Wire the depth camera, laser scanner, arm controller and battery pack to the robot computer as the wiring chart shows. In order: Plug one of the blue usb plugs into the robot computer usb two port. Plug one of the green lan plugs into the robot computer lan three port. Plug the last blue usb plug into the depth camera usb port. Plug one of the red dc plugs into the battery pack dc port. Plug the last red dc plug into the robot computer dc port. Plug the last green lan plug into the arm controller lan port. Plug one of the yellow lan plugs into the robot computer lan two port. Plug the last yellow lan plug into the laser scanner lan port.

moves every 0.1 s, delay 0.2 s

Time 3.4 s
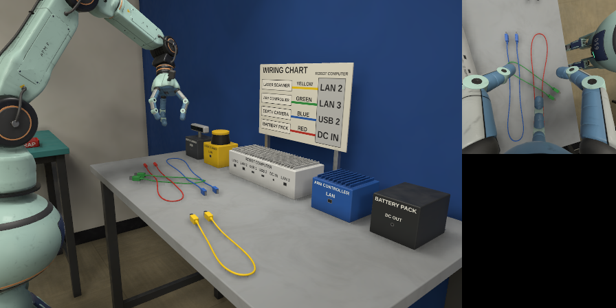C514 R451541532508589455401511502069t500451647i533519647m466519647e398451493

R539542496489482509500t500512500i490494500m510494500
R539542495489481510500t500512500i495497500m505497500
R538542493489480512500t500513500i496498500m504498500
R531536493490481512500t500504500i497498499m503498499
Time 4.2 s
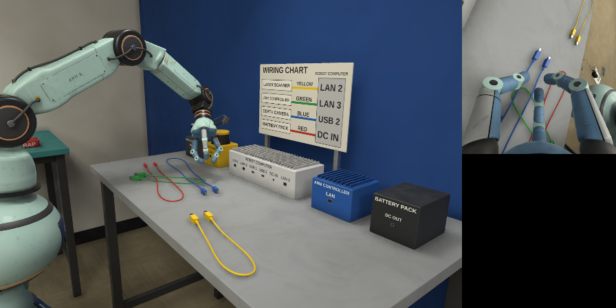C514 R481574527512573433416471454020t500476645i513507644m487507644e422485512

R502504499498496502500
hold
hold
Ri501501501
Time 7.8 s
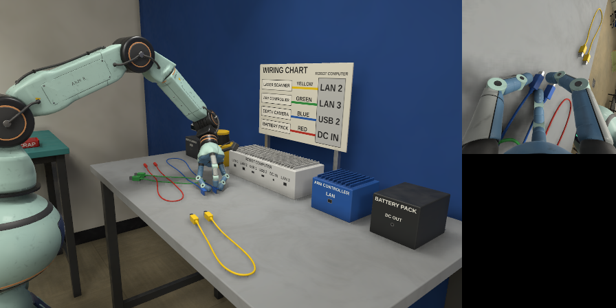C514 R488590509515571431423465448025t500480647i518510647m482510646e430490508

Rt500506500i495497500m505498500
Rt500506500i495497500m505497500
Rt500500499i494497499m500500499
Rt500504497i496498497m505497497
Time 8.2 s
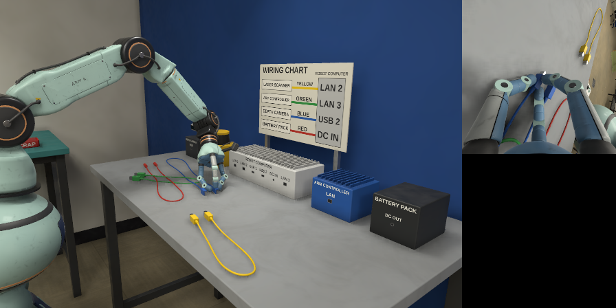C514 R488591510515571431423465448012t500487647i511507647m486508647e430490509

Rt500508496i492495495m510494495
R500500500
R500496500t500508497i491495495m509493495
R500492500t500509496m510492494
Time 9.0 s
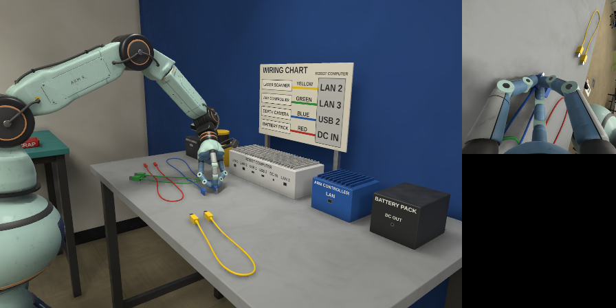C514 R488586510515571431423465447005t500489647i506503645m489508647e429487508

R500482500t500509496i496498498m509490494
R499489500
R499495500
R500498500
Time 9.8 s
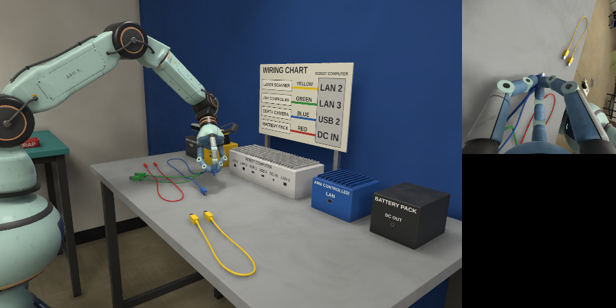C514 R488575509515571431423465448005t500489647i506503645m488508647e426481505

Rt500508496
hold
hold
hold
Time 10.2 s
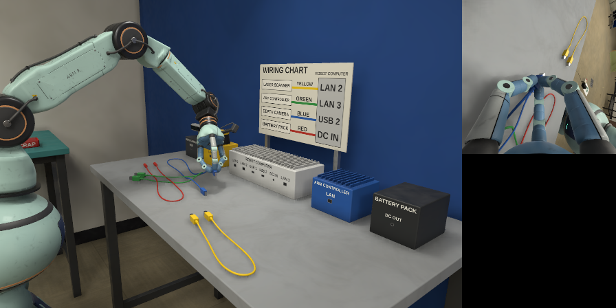C514 R488575509515571431423465448007t500489647i507504646m488507647e426481505

hold
hold
B493500500
B479500500
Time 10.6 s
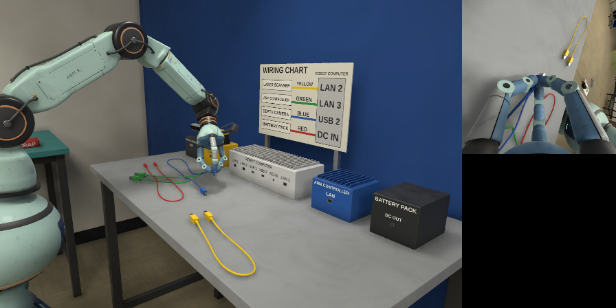C514 R488575509515571431423465448006t500489647i507504646m488507647e426481505

B464500500
B453499501
B448499501
B450499501
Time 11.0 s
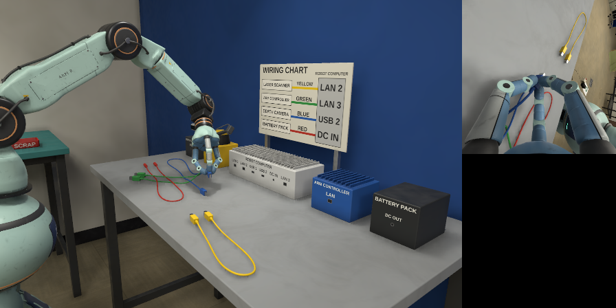C514 R482575505514570430423464448006t500489647i507504646m488507647e419481500

B458500500
R501501501 B472500500
B490500500
R504503503500500501500
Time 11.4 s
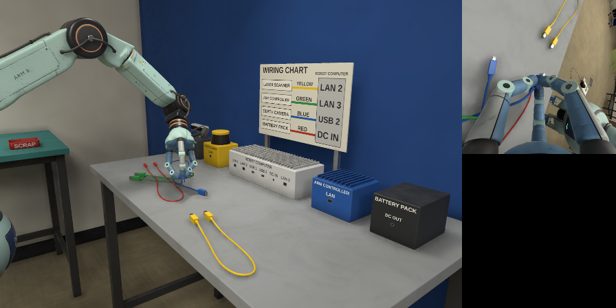C514 R463575492515571431423465447007t500489647i507504646m488507647e402481488

hold
hold
hold
R499499499
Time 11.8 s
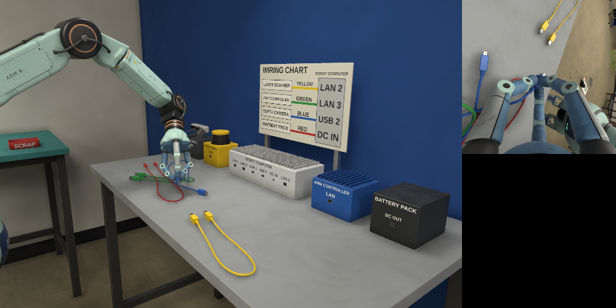C514 R462575491515571431423464447007t500489647i507504646m488507647e400481486

hold
hold
R501498500503497499500
R502496500506494498500
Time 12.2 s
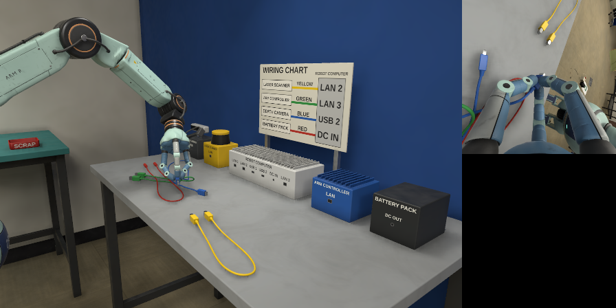C514 R462575491515571431423464447007t500489647i507504646m488507647e400481486

R504493500508491496500
R506493501511489495500
R507493501512489495500t499508496m508491495
R508494501512489496500
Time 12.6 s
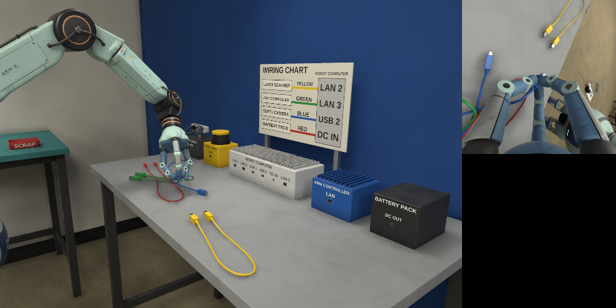C514 R463574491523575438427471439007t500489647i507504646m488507647e397475483

R510495501513489496500t499508496i499499499m509491494
R511496502514489495500t499509495i498499499m510490493
R512497502514490495500t499510495
R513498501514490495500t499510495
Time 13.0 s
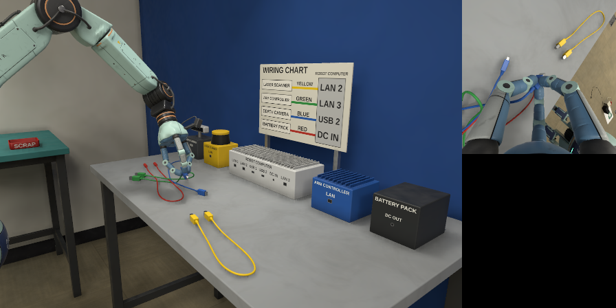C514 R467571492537583458437489423006t500489647i507504646m488507647e392464476

R514499501514490495500t499509495
R514500502514491495500t499509495i499499499
R516501502514491496500t499509496m509490494
R517501502514490496500t499509495
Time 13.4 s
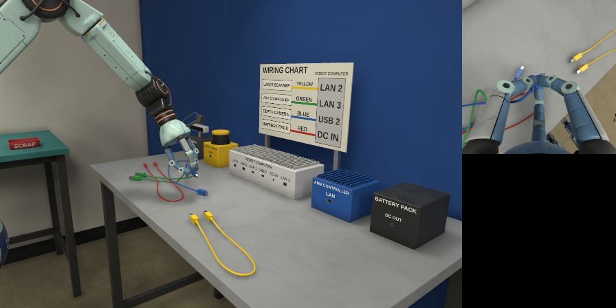C514 R473571494548586482449510414006t500489647i506504645m488507647e390458469

R517502502514490495500t499510495
R518503503515491495500t499510495m509489493
R519505503515491496500t499510495
R519505503514491497500
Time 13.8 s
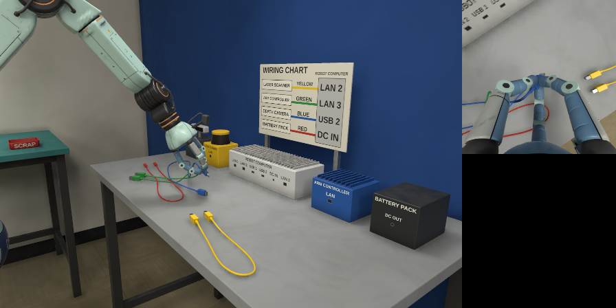C514 R481571496554584507463531412006t500489647i507504645m488507647e392457463

R520505503515491496500
R521505503515491495500
R521506502514491495500
R521507503515491496500
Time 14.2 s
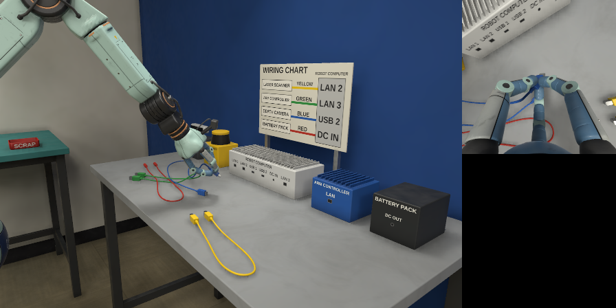C514 R489573498556576533477552418006t500489647i507504645m488507647e399461459

R520507503515490496500
R519507503514490495500
R518507503514490495500
R517506504514490495500
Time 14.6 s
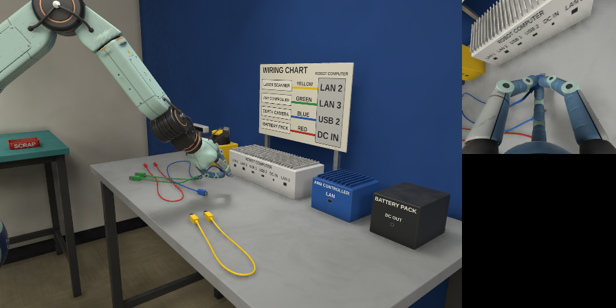C514 R497576500554563555492570429006t500489647i506504645m488507647e408469454

R516506504514490495500
R515506503514490494500
R514506503513490493500
R512506503513490493500
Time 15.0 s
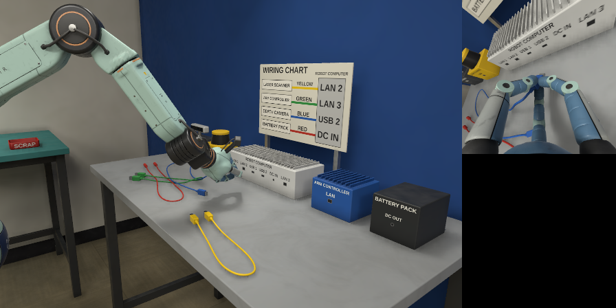C514 R504578503548546575507583444006t500489647i506504645m488507647e419482450

R511506504512490492500
R510506504511490492500
R509504503510491492500
R507504502508492493500
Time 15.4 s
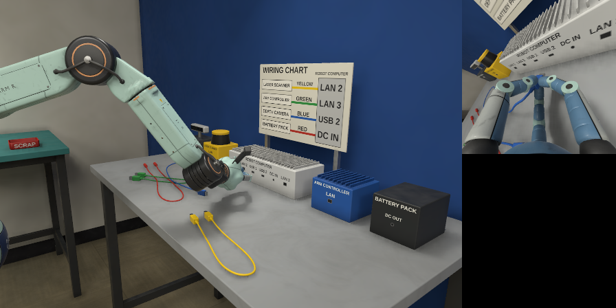C514 R510579505539527588523590463006t500489647i506504645m488507647e427498446

R504503502506495494500
R503502501504497496500t499507497i500500501m507492496
R502501501502498498500t499507497
Rt499507497
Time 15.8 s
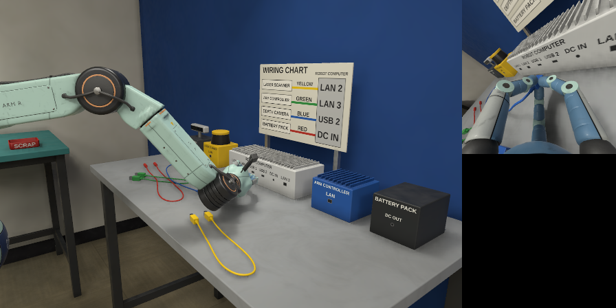C514 R512581506530512595536590477006t500489647i506504645m488507647e431513444

Rt499508496m508492495
hold
hold
R503501502
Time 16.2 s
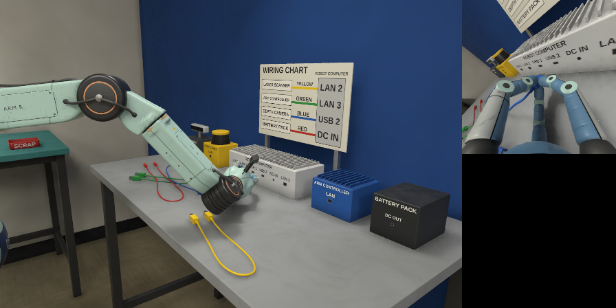C514 R513581507528510595538590479006t500489647i507504646m488507647e432515444

R506503503500501500500
R508504505
R509503506501501500500
R507503505
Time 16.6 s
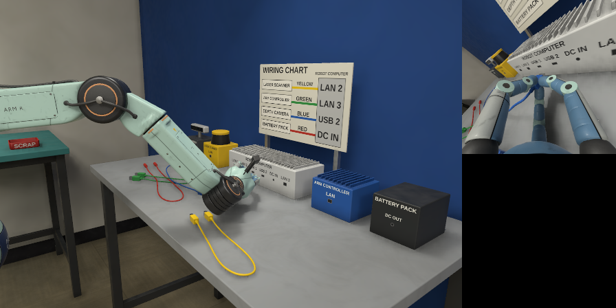C514 R514582507529510595538590479006t500489647i507504646m488508647e432517444

R505502503
R503501501500501499500
hold
hold
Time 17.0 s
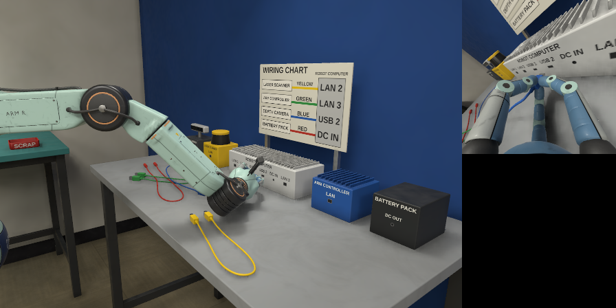C514 R517583509529509595538590480006t500489647i507504646m488508647e432521445

hold
R503501501
R506502502
R507502504
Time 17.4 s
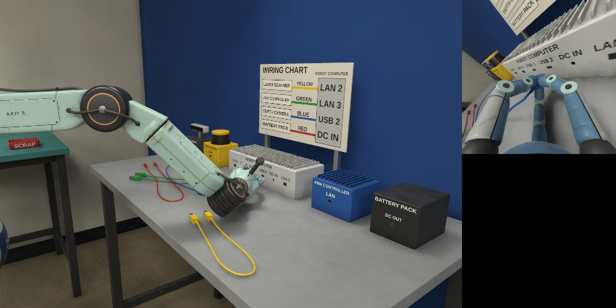C514 R518583509530509595538590479006t500489647i507504646m488508647e432521445

R508501504
R507502504
R506501503
R505501503
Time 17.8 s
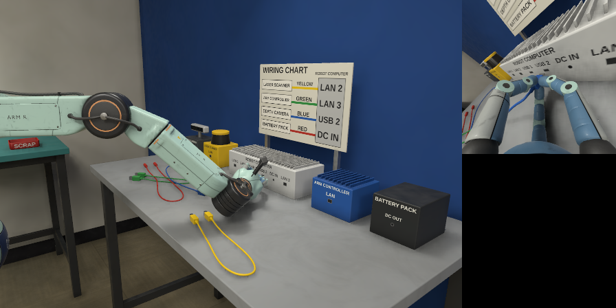C514 R521584511530509595538590479006t500489647i507504646m488508647e432526446

R504501503
R504500503
R503500502
R502501502t499507497m507492495
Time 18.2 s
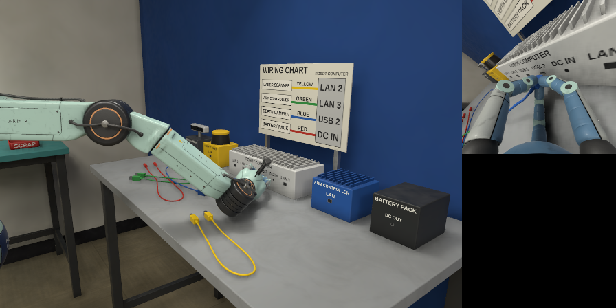C514 R523584512530509595538590479006t500489647i507504646m488508647e432530446

R502502503t499507497i500500499m508491495
R502502504t499508496i499499499m509490494
Rt499507496i495497496m508493495
R501501502t499508496i494497496m509492495
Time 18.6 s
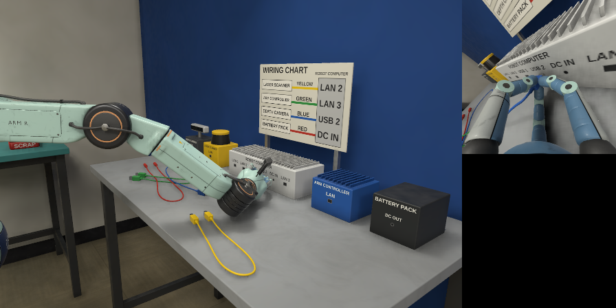C514 R524584513530509595539590479006t500489647i507504646m488507647e432531446

Rt499508496i496497497m510491494
Rt499505498i499500500m506493496
Rt499506497m508492495
R501500501t499509496i496498498m511489493
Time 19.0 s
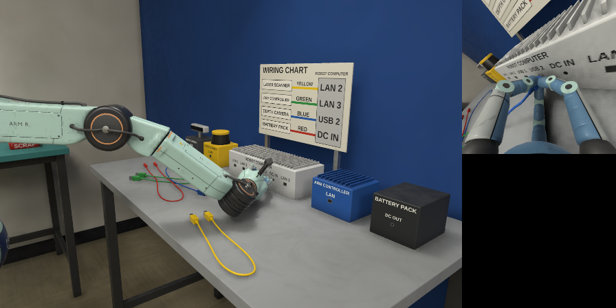C514 R524585514530509595538590479004t500490646i505503644m488507647e432532446

R502500502t499514493i490494493m516486489
R503500503t499514493
R504501503t499514493
R503501504t499513493
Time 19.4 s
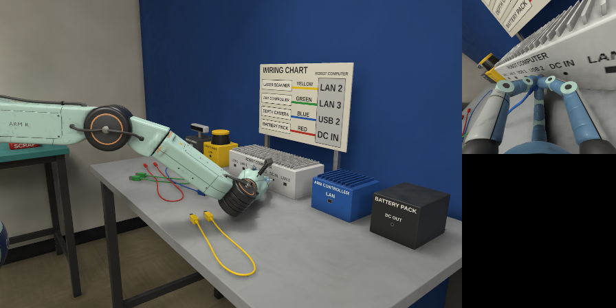C514 R524585514530509595538590479004t500489647i504503644m488507647e432533446

R502501503
R501501503t499513493i493496495
Rt499513493i493496496
R501501504t499514493
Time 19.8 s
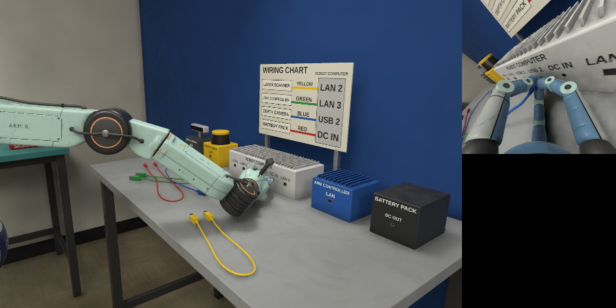C514 R525585514530509595539590479003t500489647i503502643m488507647e432534446

Rt499514493
Rt499514493
Rt499514493i494496496
Rt499514492m515486489
R500501501t499510494i495497497m512489492
Rt500504498i498499499m504496498
R499501502t500499500i501501500m499500500
R497501502499503502500t500497500i503502500m497502500
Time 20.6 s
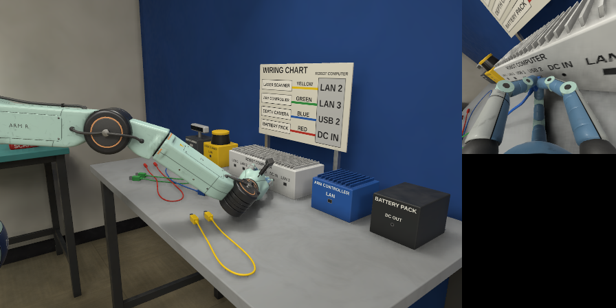C514 R525585514530509595539590479003t500489646i503502643m488507647e432534446

R496501503498507503500t500495500i505503500m496502500
R494501503497511504500t500492500i510506502m493504500
R493502502496512504500t500494500i510506503m492504500
R494502501496511504500t500497500i508505503m493504500
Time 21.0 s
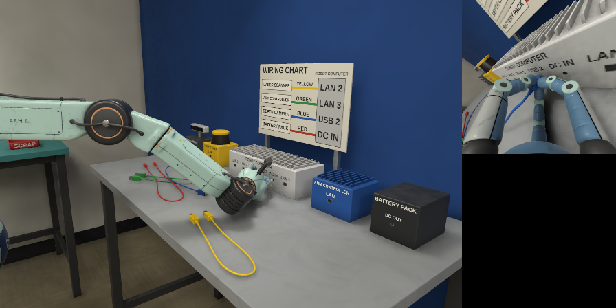C514 R524585514534511593535591476009t500485647i506503643m486508647e432527448

R495502502496510504500m494505500
R497502502t500501500
R499502501499502500500
Rm497504501
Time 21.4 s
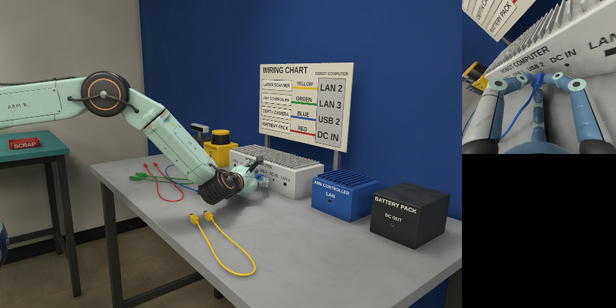C514 R522585515549519585525591466024t500480647i516509646m481510646e430513452

hold
Rt500505500i496497500m501502501
Rm503500501
Rt500505500i496497500m504499501
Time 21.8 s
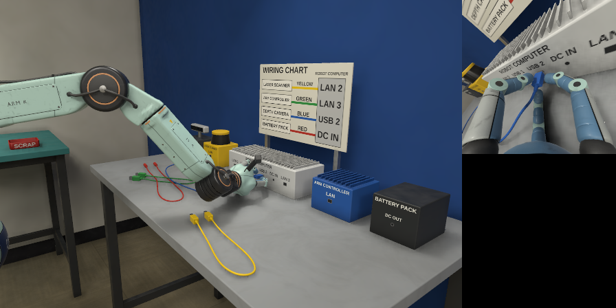C514 R522585515550520584523590464025t500481647i516510647m480510646e429511453

Rt500506500i495498500m505499500
Rt500506500i499500500m506498500
Rt500500499m506498500
Rt500508496i489493494m510494495
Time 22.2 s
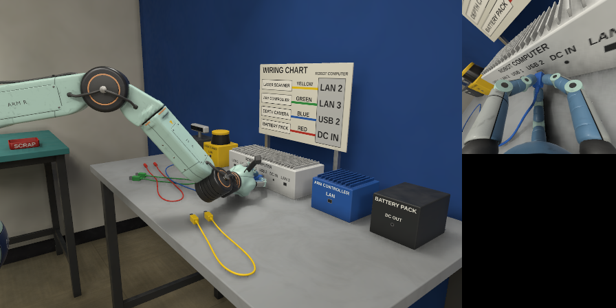C514 R522586515550520584524590464015t500487647i512507647m484509647e429512453

Rt500514492i481488488m517489489
Rt500516491i480488487m517489488
Ri483489488m515489489
Rt500518489i480487485m517487487
